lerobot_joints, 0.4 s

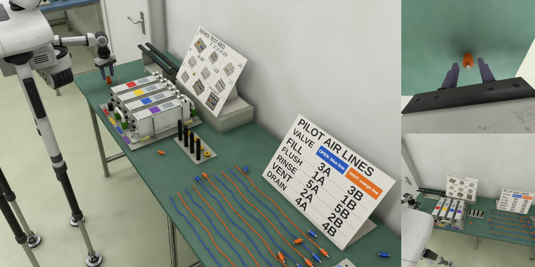R joints -105 89 94 118 92 87 61, 539 308 50, 0 0 -100, -96 -27 0, 44. Torso joints 670. Base. Camera 53 -1466 1082, 41 65 -64, 85 -53 1
{"j1.pos": -104.8, "j2.pos": 89.3, "j3.pos": 93.7, "j4.pos": 118.2, "j5.pos": 92.5, "j6.pos": 87.2, "j7.pos": 60.7, "grip.pos": 40, "t1.pos": 670.2, "forward.pos": 0.0, "left.pos": 0.0, "turn_left.pos": 0.0}

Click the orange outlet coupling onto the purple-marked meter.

{"j1.pos": -104.9, "j2.pos": 87.5, "j3.pos": 95.0, "j4.pos": 118.0, "j5.pos": 94.7, "j6.pos": 86.8, "j7.pos": 60.7, "grip.pos": 40, "t1.pos": 671.8, "forward.pos": 0.1, "left.pos": -0.1, "turn_left.pos": 0.0}
